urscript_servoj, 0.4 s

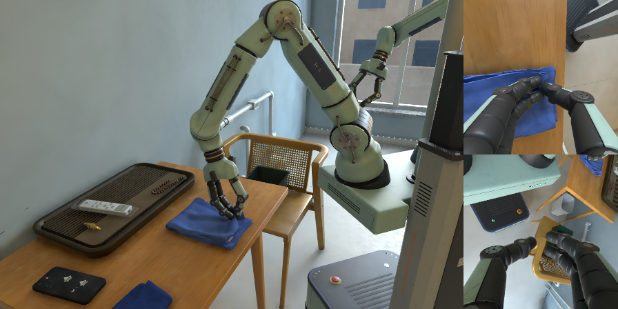R joints -37 6 -19 125 -1 64 -73, 380 -45 993, -12 49 -86, 45 80 39, 16, tips 0 -19 176, 15 19 178, -15 19 178. L joints 47 12 -37 118 -23 55 -46, 69 617 796, -21 -21 -95, -68 -67 30, 0, tips 0 11 177, 15 -6 179, -15 -7 178. Torso joints 400. Camera -782 873 1384, 87 -26 -41, -30 -95 -4
servoj([-0.6379, 0.1038, -0.3347, 2.1735, -0.0260, 1.1225, -1.2815]) # right
rq_move(229) # right
set_thumb([0.000, -0.019, 0.176]) # right
set_index([0.015, 0.019, 0.178]) # right
set_middle([-0.015, 0.019, 0.178]) # right
servoj([0.8289, 0.2047, -0.6450, 2.0550, -0.4000, 0.9558, -0.7942]) # left
rq_move(255) # left
set_thumb([0.000, 0.011, 0.177]) # left
set_index([0.015, -0.006, 0.179]) # left
set_middle([-0.015, -0.007, 0.178]) # left
set_torso([0.400])

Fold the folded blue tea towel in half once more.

servoj([-0.6381, 0.1049, -0.3345, 2.1725, -0.0264, 1.1233, -1.2814]) # right
set_index([0.015, 0.018, 0.178]) # right
servoj([0.8331, 0.2449, -0.6428, 2.0308, -0.4051, 0.9929, -0.8061]) # left
set_thumb([0.000, 0.000, 0.172]) # left
set_index([0.015, 0.004, 0.174]) # left
set_middle([-0.015, -0.001, 0.176]) # left
